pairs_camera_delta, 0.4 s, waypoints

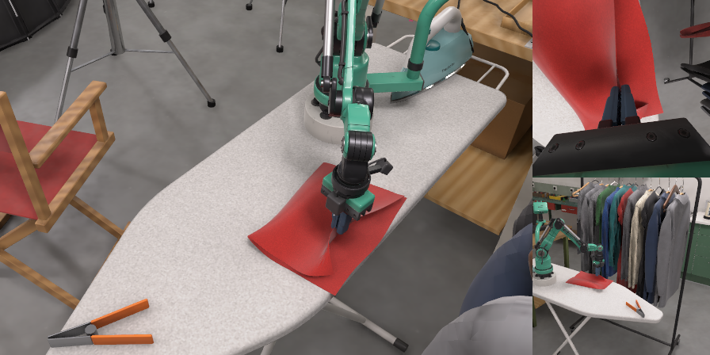R 121 76 929, -5 67 74, 68 56 -47, 2. Camera 1622, 0 -73 -68

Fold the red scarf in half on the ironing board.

position x=+0 y=+0 z=-15 rotation rx=-0.6 ry=-3.0 rz=-0.5 grip=-1
